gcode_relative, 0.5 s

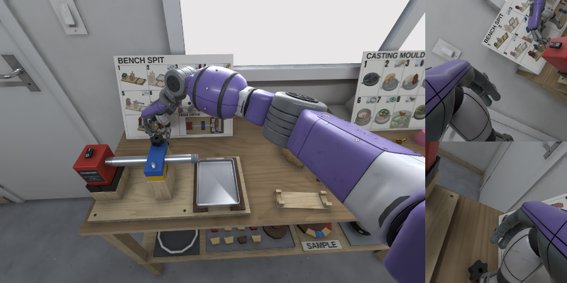R 650 -23 79, 0 0 -100, 59 81 0, 45, tips 15 17 125, 23 77 126, 6 77 125, -10 40 66. L 517 329 253, 41 9 -91, -71 66 -26, 53, tips 15 -13 124, 21 -81 126, 4 -81 125, -12 -81 122. Base. Head -22 45. Camera 163 -30 493, 65 -26 -71, -37 -93 0

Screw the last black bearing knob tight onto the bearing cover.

T1 G91 G1 X2.1 Y-4.1 Z-20.2 A0.0 B-0.1 C4.7 S45.1
T2 G91 G1 X0.0 Y0.0 Z0.0 A0.0 B0.0 C0.0 S53.4
